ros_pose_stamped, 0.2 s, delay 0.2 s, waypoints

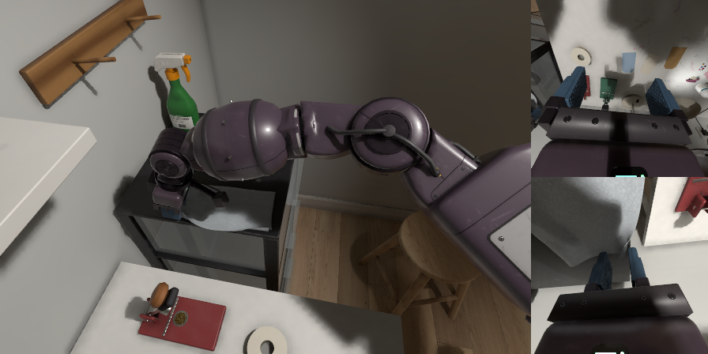R 886 -434 910, 25 2 -97, -8 100 0, 29. L 522 -85 1040, 0 0 -100, 0 100 0, 94. Camera 597 -104 1438, 15 -64 -75, -98 -20 -3
right_pose: {position: {x: 0.8856, y: -0.4339, z: 0.9095}, orientation: {x: -0.039, y: 0.991, z: 0.006, w: 0.127}}
right_gripper: {position: 0.0285}
left_pose: {position: {x: 0.5224, y: -0.0854, z: 1.0404}, orientation: {x: 0.000, y: -1.000, z: 0.001, w: 0.001}}
left_gripper: {position: 0.0940}

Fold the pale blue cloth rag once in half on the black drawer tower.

right_pose: {position: {x: 0.8754, y: -0.4356, z: 0.9210}, orientation: {x: -0.037, y: 0.991, z: 0.005, w: 0.125}}
left_pose: {position: {x: 0.5216, y: -0.0856, z: 1.0411}, orientation: {x: 0.000, y: -1.000, z: 0.001, w: 0.000}}
